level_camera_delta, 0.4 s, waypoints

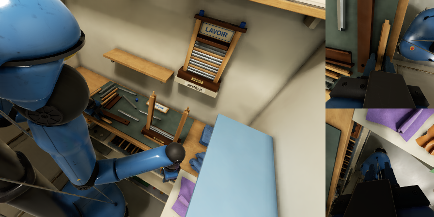R 120 714 272, 0 100 0, 21 0 -98, 26. L -301 807 672, 27 95 15, -43 26 -87, 24. Base. Camera 1696, 11 70 70, 99 -15 0

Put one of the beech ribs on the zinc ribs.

R500500500 L500500500500501500476 B500500500
